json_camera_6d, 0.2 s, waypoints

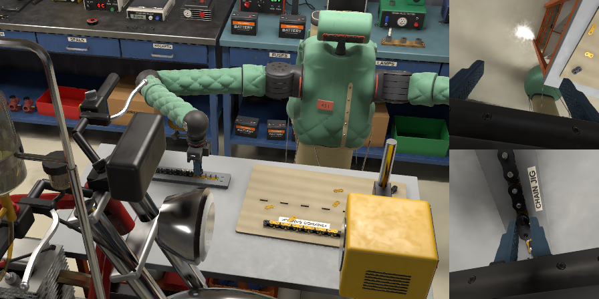R -97 74 2042, 1 80 60, 19 -59 78, 17. L 819 -11 1757, 1 80 61, -99 -7 11, 110. Base. Camera 1342, -1 -80 -60
{"right": {"position": [-0.097, 0.074, 2.042], "rotation": [-0.981, -0.108, 0.160, 0.193, -0.592, 0.782], "gripper": 0.017}, "left": {"position": [0.819, -0.011, 1.757], "rotation": [-0.124, 0.602, -0.789, -0.992, -0.066, 0.106], "gripper": 0.110}, "base": [0.000, 0.000, 0.000]}

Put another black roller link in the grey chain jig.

{"right": {"position": [-0.097, 0.077, 2.045], "rotation": [-0.981, -0.109, 0.161, 0.194, -0.592, 0.782], "gripper": 0.000}, "left": {"position": [0.819, -0.011, 1.757], "rotation": [-0.124, 0.601, -0.789, -0.992, -0.067, 0.105], "gripper": 0.110}, "base": [0.000, 0.001, 0.000]}
